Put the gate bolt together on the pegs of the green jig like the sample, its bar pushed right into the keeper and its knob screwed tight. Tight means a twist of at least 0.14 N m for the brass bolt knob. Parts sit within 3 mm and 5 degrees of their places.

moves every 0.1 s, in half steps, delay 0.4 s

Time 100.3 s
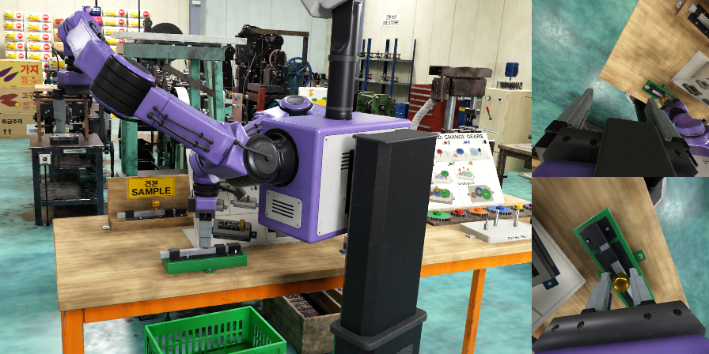C513 R466625584500600500515500401033e524545640 L396551563500600500574500567094e436519493

R500500500502336500500
R500500500500336500500e507554505
R500500500500336500500e506556501
R500500500500336500500
R500500500500334500500e508552499
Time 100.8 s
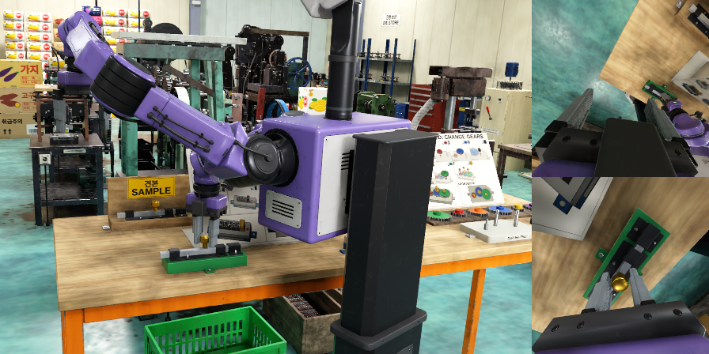C513 R466625584500600500597500477033e525558643 L396551563500600500574500567094e436519493

R500500500500334502500e508550497
R500500500500340502500e507550495
R502500500500360500500
R500500500500388500500e505534493
R500500500500428500500
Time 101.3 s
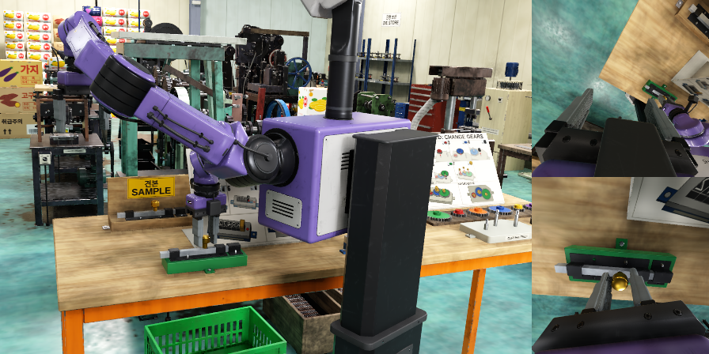C513 R466625584500600500574500568033e526566643 L396551563500600500574500567094e436519493

hold
hold
hold
hold
hold
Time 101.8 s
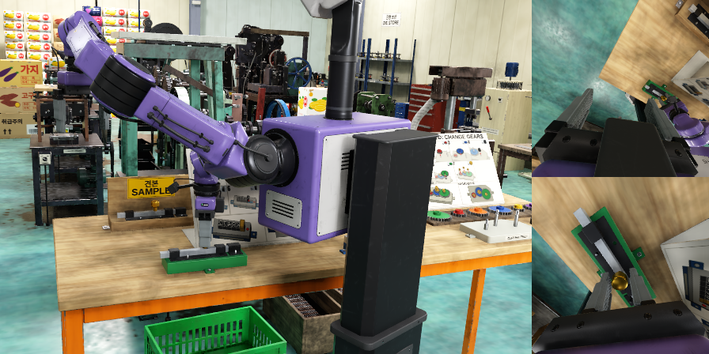C513 R466625584500600500492500600033e527574642 L396551563500600500574500567094e436519493

R500500500500508500467
R500500500500522500500
R500500500500562500500e496482503
R500500500500604500500
R500500500500638500500e495462507
R500500500500654500500
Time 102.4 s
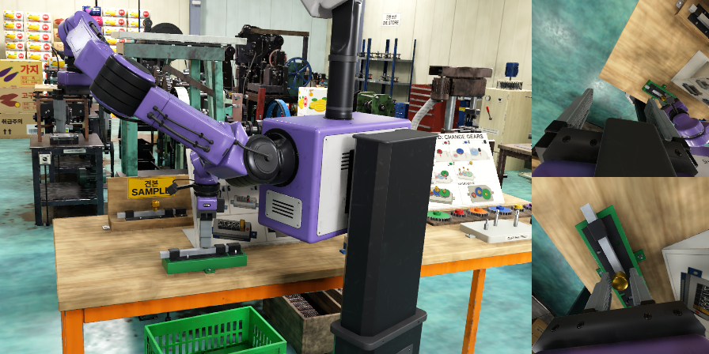C513 R466625584500600500489500599032e527574642 L396551563500600500574500567094e436519493

R500500502500662500500e492454503
R500500502500664500500e494454503
R500500502500664500500
R502500502500664502500e494450499
R502500502500664502500
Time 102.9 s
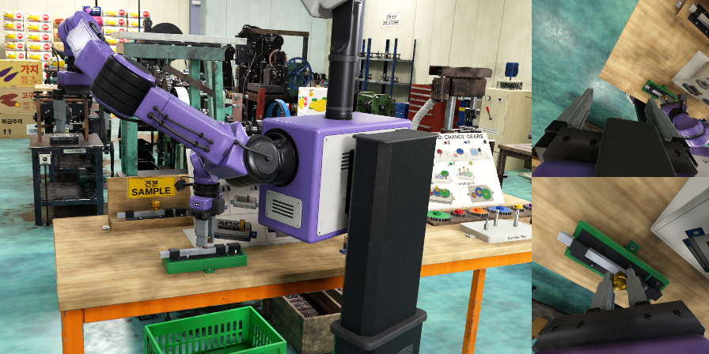C513 R466625584500600500558500581024e526567643 L396551563500600500574500567094e436519493

R502500502500664502500e495452497
R502500502500664500500
R504500501500664500500e494448489
R505500503500664500500e496444488
R504500501500664500500
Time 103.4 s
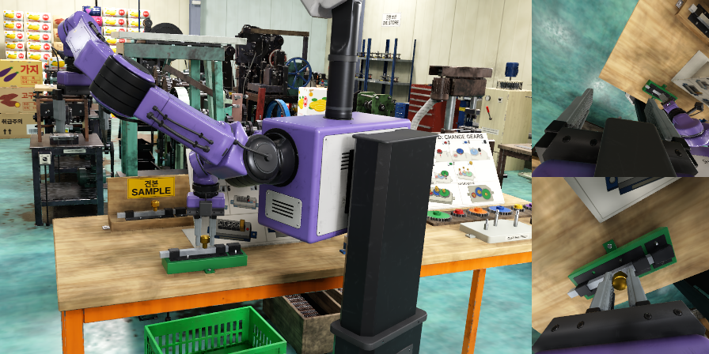C513 R466625584500600500600500498024e525559642 L396551563500600500574500567094e436519493

R504500501500664500500e497442482
R506500501500664500500
R506500501500664498500e496444474
R504500501500664498500e497442470
R504500501500664498500e496444466
